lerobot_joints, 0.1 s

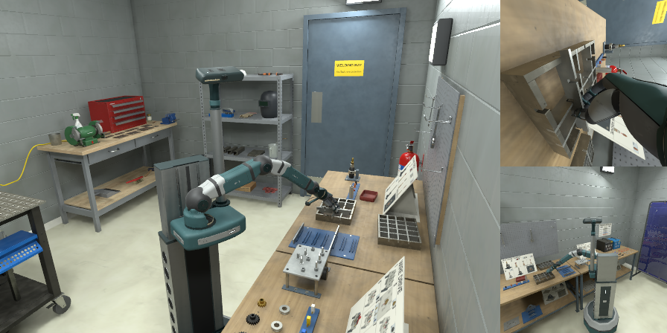R joints -85 66 60 1 -55, 142 795 54, 53 38 -76, -59 81 0, 1, tips 16 39 124, 21 55 125, 4 55 125. Torso joints 639. Base. Camera 1303 -534 900, -79 52 -32, 55 83 -3
{"j1.pos": -85.5, "j2.pos": 66.2, "j3.pos": 60.5, "j4.pos": 0.8, "j5.pos": -55.1, "grip.pos": 1, "thumb_x.pos": 15.5, "thumb_y.pos": 39.4, "thumb_z.pos": 124.0, "index_x.pos": 20.6, "index_y.pos": 55.4, "index_z.pos": 125.0, "middle_x.pos": 4.1, "middle_y.pos": 54.8, "middle_z.pos": 125.1, "t1.pos": 639.1, "forward.pos": 0.0, "left.pos": 0.0, "turn_left.pos": 0.0}

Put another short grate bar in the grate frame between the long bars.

{"j1.pos": -85.3, "j2.pos": 66.6, "j3.pos": 59.3, "j4.pos": 2.1, "j5.pos": -55.3, "grip.pos": 0, "thumb_x.pos": 17.4, "thumb_y.pos": 55.2, "thumb_z.pos": 117.2, "index_x.pos": 20.0, "index_y.pos": 43.6, "index_z.pos": 119.8, "middle_x.pos": 4.8, "middle_y.pos": 48.9, "middle_z.pos": 122.1, "t1.pos": 639.2, "forward.pos": 0.0, "left.pos": 0.0, "turn_left.pos": 0.0}
